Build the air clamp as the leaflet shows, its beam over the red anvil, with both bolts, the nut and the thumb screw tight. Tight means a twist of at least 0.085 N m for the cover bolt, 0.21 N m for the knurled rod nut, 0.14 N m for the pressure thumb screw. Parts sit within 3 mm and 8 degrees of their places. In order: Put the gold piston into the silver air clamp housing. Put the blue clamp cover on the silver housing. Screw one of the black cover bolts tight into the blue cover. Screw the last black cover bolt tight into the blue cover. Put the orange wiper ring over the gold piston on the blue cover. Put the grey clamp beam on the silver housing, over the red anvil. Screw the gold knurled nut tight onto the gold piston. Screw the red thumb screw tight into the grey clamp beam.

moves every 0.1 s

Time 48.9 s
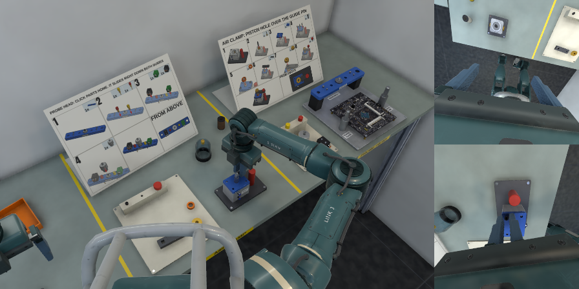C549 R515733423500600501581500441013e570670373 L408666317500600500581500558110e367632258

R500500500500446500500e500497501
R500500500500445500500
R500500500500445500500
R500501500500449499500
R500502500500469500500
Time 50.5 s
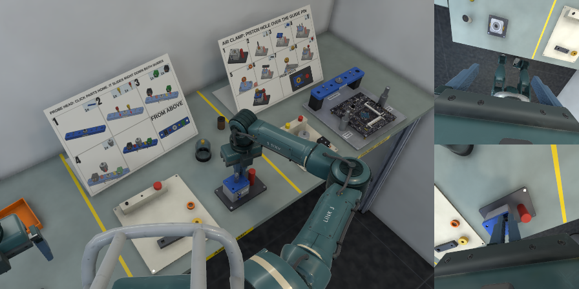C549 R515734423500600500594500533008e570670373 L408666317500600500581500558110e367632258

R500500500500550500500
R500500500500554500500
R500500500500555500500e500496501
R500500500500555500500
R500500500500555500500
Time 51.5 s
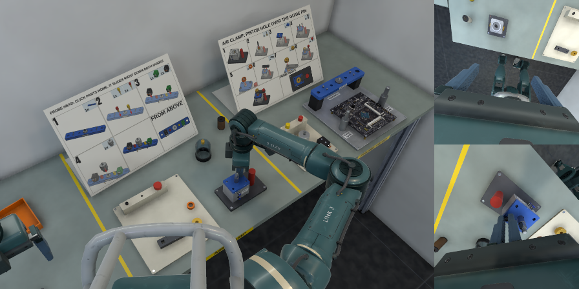C549 R515734424500600500484500401008e570671373 L408666317500600500581500558110e367632258

R500500499500555500500
R500500499500554500500e500497501
R500500499499555500500
R500500499499555500500
R500500499500555500500
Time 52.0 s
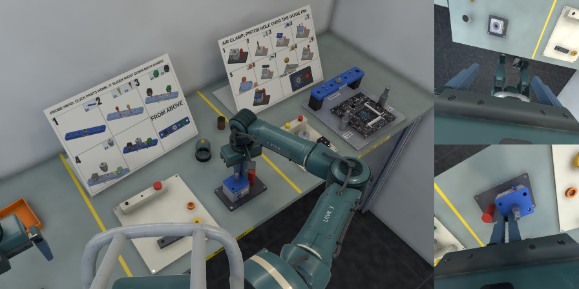C549 R515734424500600500407500463008e570670373 L408666317500600500581500558110e367632258

R500500499500555500500
R500500499500555500500
R500500499499554500500
R500500499499554500500e500496501
R500500499500555500500
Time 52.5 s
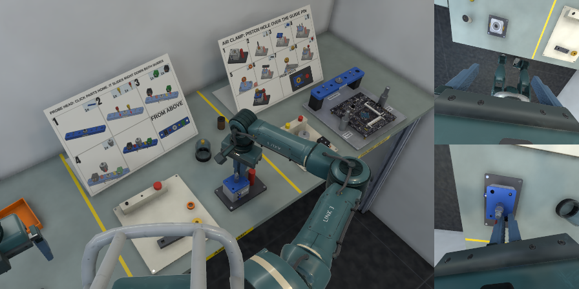C549 R515734424500600500421500562008e570670373 L408666317500600500581500558110e367632258

R500500499500555500500
R500500499500555500500
R499500499499555500500
R499500499499555500500
R499500499500542500500
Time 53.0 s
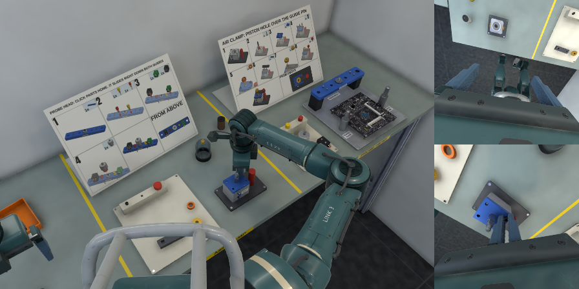C549 R515734424500600500511500599008e570670373 L408666317500600500581500558110e368632258

R499500499500520500500
hold
hold
R499500500500500501515
R499500500500500501505
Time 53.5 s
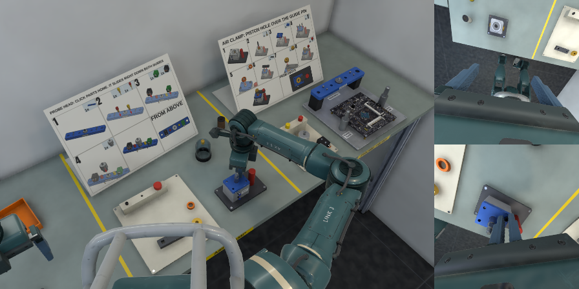C549 R515734423500600500522500598014e570671373 L408666317500600500581500558110e367632258

hold
hold
R501500500500496500500
R501498500500477500500
R500496500500456500500
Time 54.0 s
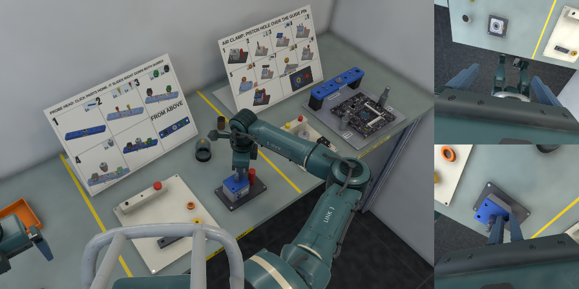C549 R515733423500600500498500600013e570671373 L408666317500600500581500558110e367632258

R500496500500447500500e501496500
R500498500500445500500
R500500500500445500500
R500501500500445500500
R500500500501445500500
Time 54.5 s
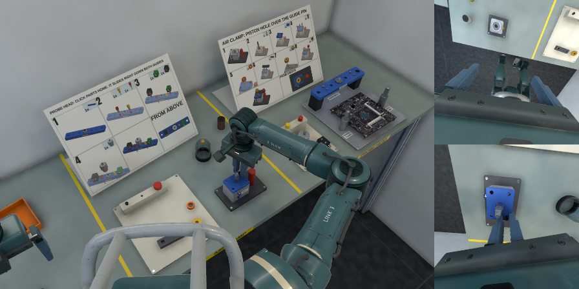C549 R515733424500600500413500548013e570670373 L408666317500600500581500558110e367632258

R500500500501445500500
R500500500500445500500
R500500500500445500500
R500500500500446500500e500496501
R500500500500446500500
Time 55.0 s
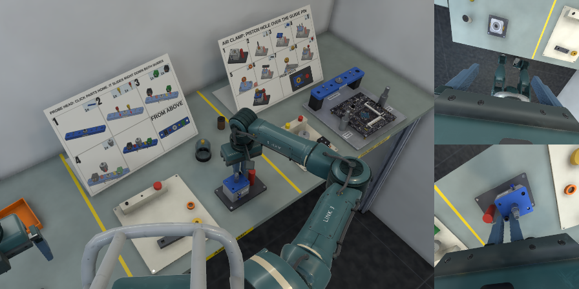C549 R515733423500600500414500449013e570670373 L408666317500600500581500558110e367632258

R500499500500445500500
R500501500500445500500
R500500500500445500500
R500500500500445500500
R500500500500445500500
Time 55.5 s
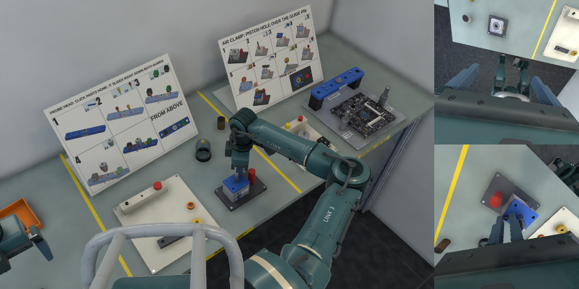C549 R515733423500600500501500400013e570670373 L408666317500600500581500558110e367632258

R500500500500445500500
R500500500500445500500e501497500
R500500500500445500500
R500500500500446500500
R500500500500446500500
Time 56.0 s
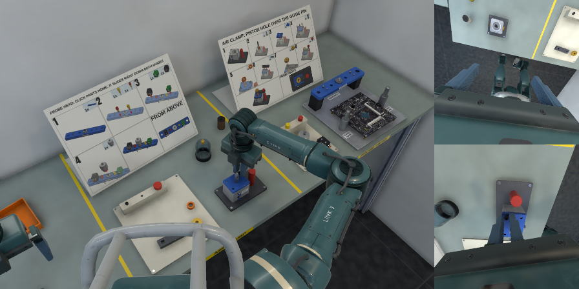C549 R515733423500600500586500450013e570670373 L408666317500600500581500558110e367632258

R500500500500445500500
R500500500500445500500
R500500500500445500500
R500500500500449500500
R500502500500469500500e500497501
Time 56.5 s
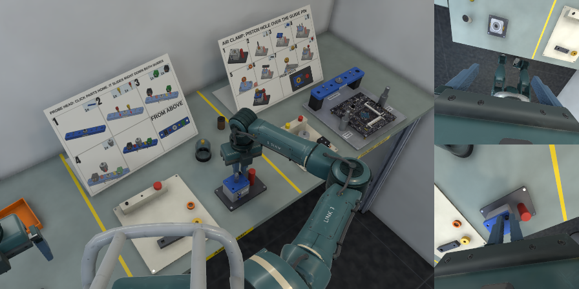C549 R515733423500600500590500543013e570671373 L408666317500600500581500558110e367632258

R500504500500489500500
R500503500500498500500
hold
hold
hold
R500500500500500500487
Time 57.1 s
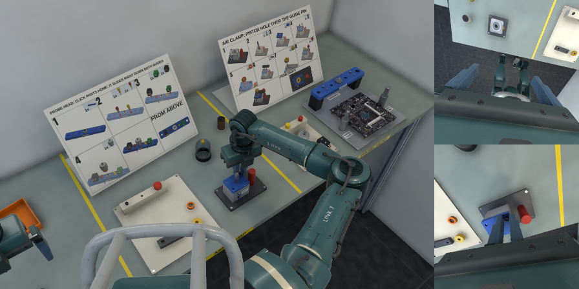C549 R515734423500600500588500547013e570670373 L408666317500600500581500558110e367632258

hold
hold
hold
R499500500500513500500
R499500500500535500500
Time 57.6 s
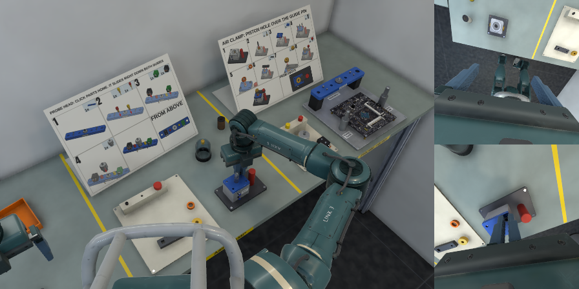C549 R515734423500600500594500533008e570670373 L408666317500600500581500558110e367632258

R500500500500549500500
R500500500500554500500
R500500500500555500500
R500500500500555500500
R500500500500555500500
